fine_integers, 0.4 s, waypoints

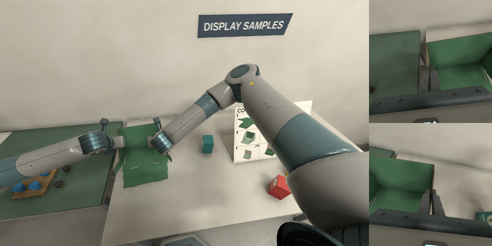R 623 4 96, 68 1 -74, 2 -100 0, 8. L 621 229 97, 58 1 -81, 2 -100 0, 2. Base. Head -11 45. Camera 136 -14 682, 69 -14 -71, -20 -98 0
62260,430,9585,-29211,-260,-11369,847,62137,22925,9738,-29867,-256,-9569,186,0,0,0,-1997,7797

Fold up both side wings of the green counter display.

61240,432,9385,-29256,-258,-11276,916,60882,22771,9138,-29215,-250,-11326,32,7,17,3,-1979,7794
